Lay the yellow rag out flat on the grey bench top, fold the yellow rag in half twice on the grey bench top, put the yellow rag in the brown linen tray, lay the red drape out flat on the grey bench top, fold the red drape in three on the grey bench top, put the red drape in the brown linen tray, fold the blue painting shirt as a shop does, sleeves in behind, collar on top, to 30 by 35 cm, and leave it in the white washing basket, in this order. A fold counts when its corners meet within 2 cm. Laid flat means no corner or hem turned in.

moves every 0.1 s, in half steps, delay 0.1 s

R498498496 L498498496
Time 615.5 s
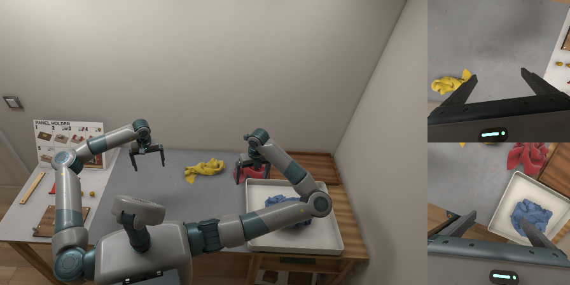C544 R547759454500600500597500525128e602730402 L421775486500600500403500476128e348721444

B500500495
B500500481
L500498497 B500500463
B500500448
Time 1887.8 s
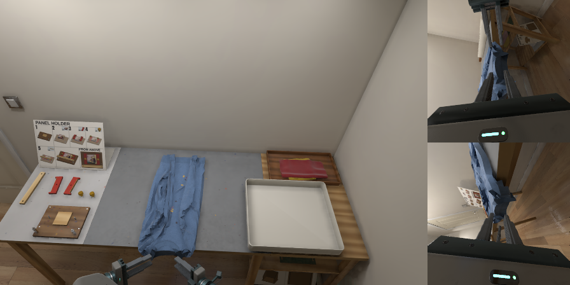C544 R459832388429527565498591459030e562808280 L429832390578527557498591459030e314806295

hold
hold
hold
hold
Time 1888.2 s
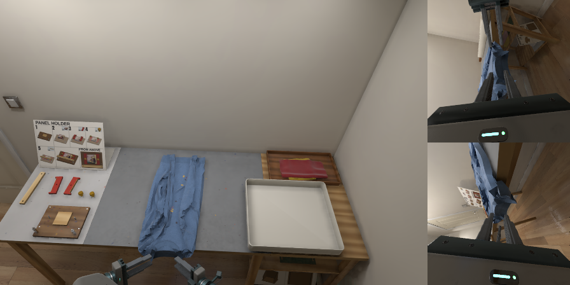C544 R459832388429527565498591459030e562808280 L429832390578527557498591459030e314806295

hold
hold
hold
hold
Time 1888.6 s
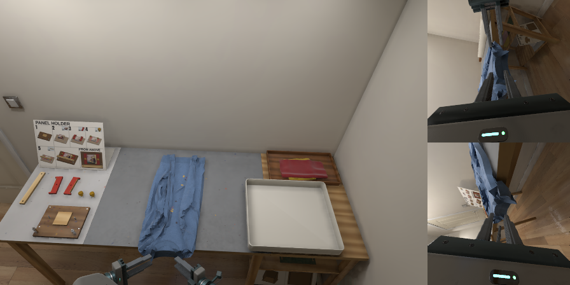C544 R459832388429527565498591459030e562808280 L429832390578527557498591459030e314806295

hold
hold
hold
R508498485500500500516 L488500486500500500516
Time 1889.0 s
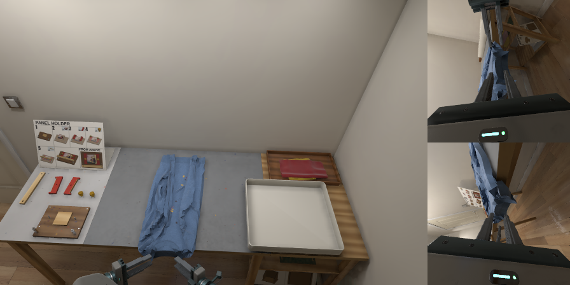C544 R459832388429527565498591459030e562808280 L429832390578527557498591459030e314806295

R520498472 L476500473
R542490460500500497500 L457498461502500504500
R557480458501498493500 L445490456503502508500
R554464471502496480500 L449476467502504518500
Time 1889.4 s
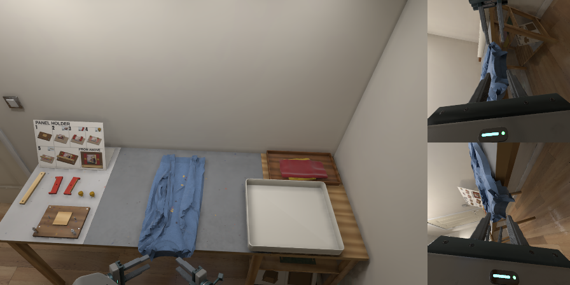C544 R463832384429528565499591459046e567803275 L425832386577528557497591460046e309801291

R539450487501492469500 L462460482503506527500
R524444500501488463500 L479450497502508534500
R516444509499486459500 L486446504503510538500
R513448512499486459500 L490448508502510540500
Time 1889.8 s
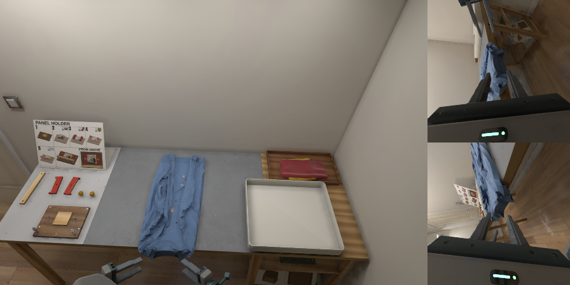C544 R470824381432539562516590460046e573799278 L419826383575538555482590461046e305798292

R509450514501484457500 L493452507502512540500
R508458512501482457500 L493458507502512537500
R505464515499480459500 L496464507502514537500
R504472522500480462500 L499470513502514537500
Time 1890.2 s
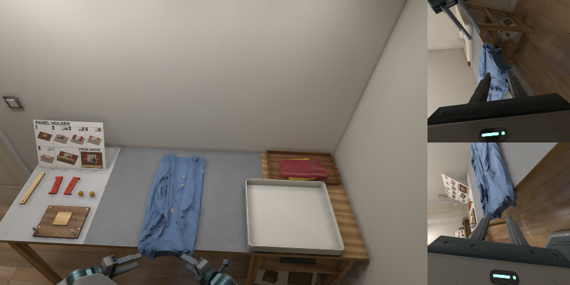C544 R471818384437553557537585462046e575798289 L418819385569552551463586464046e304797300

R504476531500478462500 L501476520502516537500
R504478544500476462500 L506480529502518537500
R501478555500474462500 L510482536500518538500
R499480567501472463500 L515482546500520538500
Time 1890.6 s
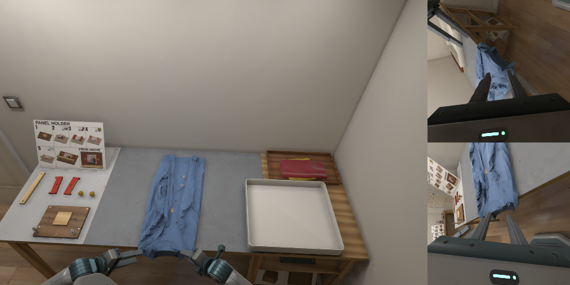C544 R472813390445568548561573469046e574794313 L418815389560566546441575470046e308796321

R499484575500472465500 L518482552500520538500
R500484584500472465500 L521482557500520535500
R499484588498472466500 L526482561500520535500
R497484592497470465500 L526486564499520534500
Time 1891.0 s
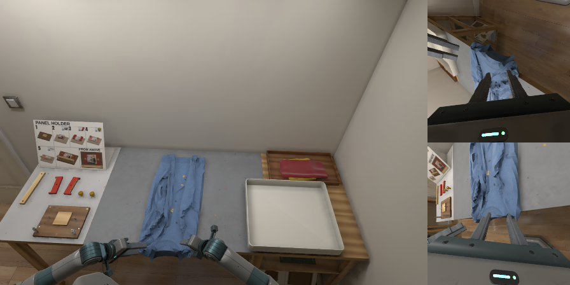C544 R472811402452578540579558479046e570788335 L421813397550577540424561477046e317794343

R496488594496470466500 L526488564499520534500
R495490595494470468500 L526490564499520534500
R493492597494470468500 L526490564499520534500
R492496595491470468500 L526492561499518534500
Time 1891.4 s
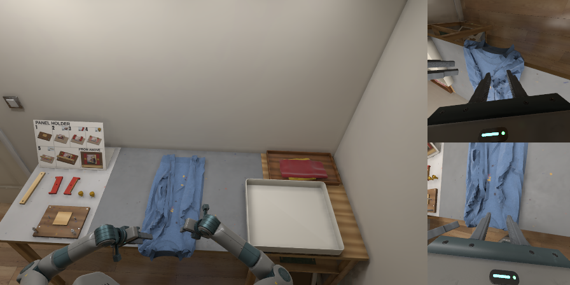C544 R471810418462587531590542493046e561780354 L426811408538586534412545487046e329788361

R490502594489472468500 L526498561499518531500
R486510593487472469500e408450598 L526506561499516531500
R483516593486472468500 L527514562500516530500
R480522593486474468500 L530522562500514530500
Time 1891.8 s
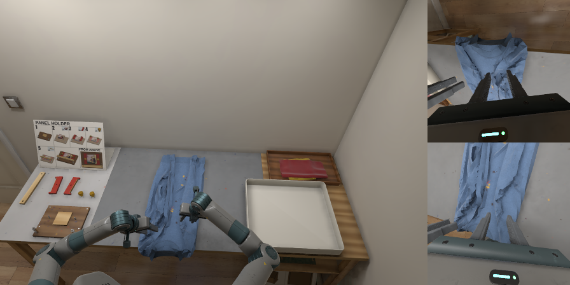C544 R470811432472594520596528504046e552773367 L429811417527591531405530494046e337783371

R479526594484474470500 L531528564499512528500
R479532594485476472500 L533530565499512528500e582476547
R479534592486478474500 L533530565498510526500
R482528573489482479500 L527526551501508520500
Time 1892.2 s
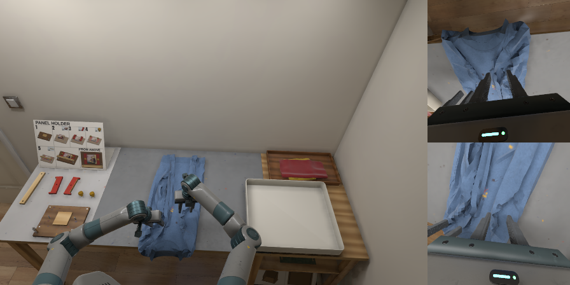C544 R466816450487599506598511519046e528761384 L435817429512595528401512503046e353777382

R488520552494488483500 L519518536501506514500
R494510527 L509508519
R498504511500498494500 L506502508502502504500
hold
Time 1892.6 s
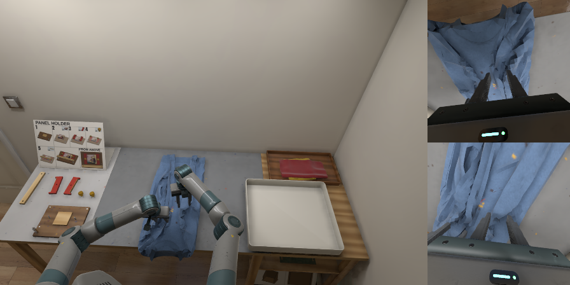C544 R464819458496600500597504525046e517756389 L438820436505596527400504506046e359775385

R499500499 L501498499
hold
hold
R500500497500502500506 L498498496500502500504
